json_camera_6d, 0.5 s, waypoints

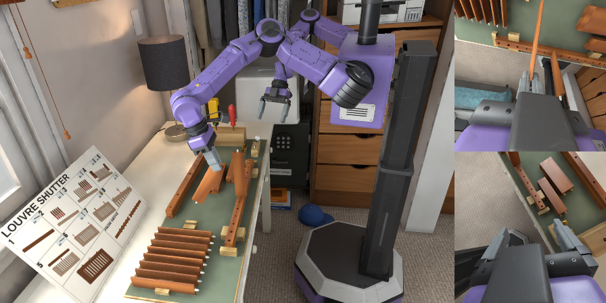R 181 -139 1287, -26 96 -7, -85 -20 49, 94. L -32 43 959, 41 82 40, 20 -50 84, 7. Base. Camera 746, -9 -86 -50
{"right": {"position": [0.181, -0.139, 1.287], "rotation": [-0.457, -0.190, -0.869, -0.850, -0.196, 0.489], "gripper": 0.094}, "left": {"position": [-0.032, 0.043, 0.959], "rotation": [-0.891, 0.264, 0.368, 0.198, -0.504, 0.841], "gripper": 0.007}, "base": [0.000, 0.000, 0.000]}

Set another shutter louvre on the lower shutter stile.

{"right": {"position": [0.180, -0.139, 1.287], "rotation": [-0.456, -0.190, -0.869, -0.850, -0.196, 0.489], "gripper": 0.094}, "left": {"position": [0.000, 0.007, 0.981], "rotation": [-0.638, 0.582, 0.504, 0.200, -0.507, 0.839], "gripper": 0.000}, "base": [0.000, 0.000, 0.001]}
